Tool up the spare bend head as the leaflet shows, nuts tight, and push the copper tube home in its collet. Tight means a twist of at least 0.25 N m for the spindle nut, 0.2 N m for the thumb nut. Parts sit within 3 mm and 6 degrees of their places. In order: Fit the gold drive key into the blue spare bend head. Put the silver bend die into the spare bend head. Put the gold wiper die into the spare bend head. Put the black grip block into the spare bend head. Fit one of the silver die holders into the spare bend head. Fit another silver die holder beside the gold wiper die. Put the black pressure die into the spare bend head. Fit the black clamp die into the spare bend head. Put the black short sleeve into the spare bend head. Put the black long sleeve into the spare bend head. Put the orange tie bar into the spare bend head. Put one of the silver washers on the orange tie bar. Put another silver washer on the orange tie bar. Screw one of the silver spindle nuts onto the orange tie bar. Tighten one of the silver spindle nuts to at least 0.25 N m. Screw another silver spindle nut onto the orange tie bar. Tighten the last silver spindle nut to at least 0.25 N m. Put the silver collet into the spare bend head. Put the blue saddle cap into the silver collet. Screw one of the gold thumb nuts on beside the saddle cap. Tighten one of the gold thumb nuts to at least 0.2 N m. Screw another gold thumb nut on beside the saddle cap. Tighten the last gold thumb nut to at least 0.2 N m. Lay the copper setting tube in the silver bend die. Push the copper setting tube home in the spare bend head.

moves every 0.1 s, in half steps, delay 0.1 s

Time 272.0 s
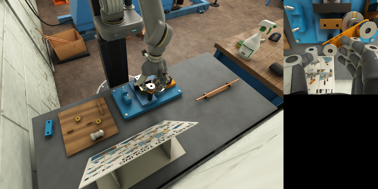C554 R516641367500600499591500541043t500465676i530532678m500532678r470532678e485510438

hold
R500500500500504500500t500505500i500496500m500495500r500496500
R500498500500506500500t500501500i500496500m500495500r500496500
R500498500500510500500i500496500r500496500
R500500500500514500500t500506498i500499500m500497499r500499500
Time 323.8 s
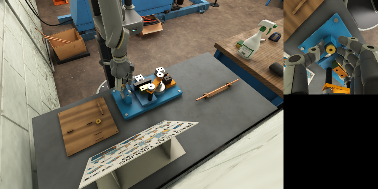C554 R479651375500600499506501600032t500471676i530526678m500527678r470526678e457507436

R500500500500470500500
R498500501500492500500
hold
hold
R500498500500502500500t500506500i500495500m500495500r500495500
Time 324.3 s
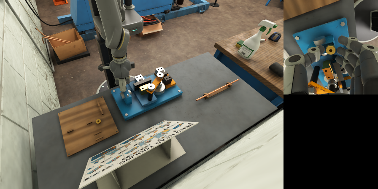C554 R479651375500600499485501599032t500471676i530526678m500527678r470526678e454507436

R500498500500504500500e488502499
R500500500500506500500t500506500r500495500e485504497
R500500500500506500500t500501499i500501500m500501500r500499500e489502497
R500500500500510500500t500506497i500498499m500498499r500498499e497500499
R500500500500518500500t500512495i500495498m500494498r500495498e504500500
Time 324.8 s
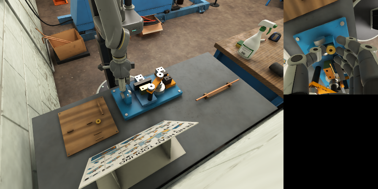C554 R479651375500600499490501599024t500476676i530522678m500524678r470521678e451508435

R501500502499538498500t500514495i500494498m500493498r500494498
R499500503499558498500t500515494i500494498m500492497r500494498
R500498504502580499500t500513495i500497499r500497499
R503498505502598499500i500498500m500491498r500498500
R503500505500606500500t500512496
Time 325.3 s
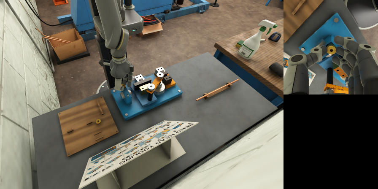C554 R479651375500600499543500590021t500479675i530516675m500523678r470515676e456507436

R503498505500608500500t500511496
R504498503500608500500t500510497i500501500m500492498r500501500
R504500503500608500500t500508498i500502501m500493498
R504500500500608500500t500507498r500502501
R504500500500612500500i500502501r500502501
